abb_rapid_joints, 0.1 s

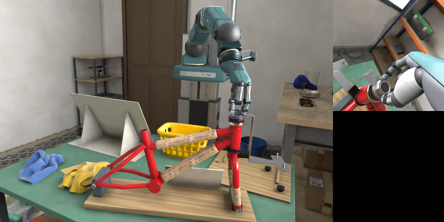R joints -26 63 46 34 0, 756 353 1067, 0 0 -100, 90 43 0, 13, tips 4 26 124, 24 64 125, 6 44 70. Torso joints 757. Base. Camera 1446 431 1234, -89 -39 -26, -40 91 2
MoveAbsJ [-25.8,63.3,46.3,33.6,0.0], vmax, fine, tool0;
g_MoveTo 13.3;
Set_thumb [3.7,25.8,123.8];
Set_index [24.0,64.4,125.2];
Set_middle [6.2,43.8,69.6];
Set_torso [757.1];
Set_base [0.0,0.0,0.0];

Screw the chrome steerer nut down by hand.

MoveAbsJ [-25.7,63.2,46.4,33.6,0.1], vmax, fine, tool0;
g_MoveTo 0.9;
Set_thumb [18.7,39.8,120.8];
Set_index [17.0,51.4,121.2];
Set_middle [6.1,43.8,69.7];
